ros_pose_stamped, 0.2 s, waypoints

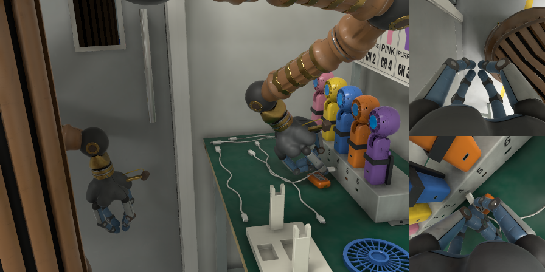R 668 -67 841, 54 -29 -79, -70 37 -61, 0, tips 0 35 115, 8 -5 178, 0 -7 139, -17 -1 180. L 205 281 671, 16 0 -99, 34 -94 6, 16, tips 0 18 179, 18 0 178, 0 -18 179, -17 0 178. Base. Camera -193 -755 1386, 52 76 -38, 81 -58 -4
right_pose: {position: {x: 0.6682, y: -0.0671, z: 0.8407}, orientation: {x: -0.489, y: 0.810, z: -0.277, w: 0.166}}
right_gripper: {position: 0.0000}
right_thumb: {thumb_x: 0.0000, thumb_y: 0.0348, thumb_z: 0.1146}
right_index: {index_x: 0.0080, index_y: -0.0051, index_z: 0.1781}
right_middle: {middle_x: 0.0000, middle_y: -0.0073, middle_z: 0.1388}
right_ring: {ring_x: -0.0169, ring_y: -0.0007, ring_z: 0.1799}
left_pose: {position: {x: 0.2047, y: 0.2806, z: 0.6705}, orientation: {x: 0.982, y: 0.173, z: 0.078, w: 0.015}}
left_gripper: {position: 0.0158}
left_thumb: {thumb_x: 0.0000, thumb_y: 0.0175, thumb_z: 0.1785}
left_index: {index_x: 0.0175, index_y: 0.0000, index_z: 0.1785}
left_middle: {middle_x: 0.0000, middle_y: -0.0179, middle_z: 0.1789}
left_ring: {ring_x: -0.0174, ring_y: 0.0000, ring_z: 0.1783}
base: {forward: 0.0000, left: 0.0000, turn_left: 0.000}

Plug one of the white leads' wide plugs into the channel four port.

right_pose: {position: {x: 0.6760, y: -0.0700, z: 0.8419}, orientation: {x: -0.490, y: 0.813, z: -0.270, w: 0.163}}
right_thumb: {thumb_x: 0.0000, thumb_y: 0.0348, thumb_z: 0.1216}
right_index: {index_x: 0.0039, index_y: -0.0091, index_z: 0.1761}
right_middle: {middle_x: 0.0000, middle_y: -0.0129, middle_z: 0.1303}
right_ring: {ring_x: -0.0129, ring_y: -0.0027, ring_z: 0.1789}
left_pose: {position: {x: 0.2048, y: 0.2807, z: 0.6704}, orientation: {x: 0.982, y: 0.173, z: 0.077, w: 0.015}}
left_gripper: {position: 0.0157}
left_thumb: {thumb_x: 0.0000, thumb_y: 0.0174, thumb_z: 0.1785}
left_index: {index_x: 0.0178, index_y: 0.0000, index_z: 0.1786}
left_middle: {middle_x: 0.0000, middle_y: -0.0178, middle_z: 0.1786}
left_ring: {ring_x: -0.0177, ring_y: 0.0000, ring_z: 0.1784}
base: {forward: 0.0001, left: 0.0000, turn_left: 0.000}
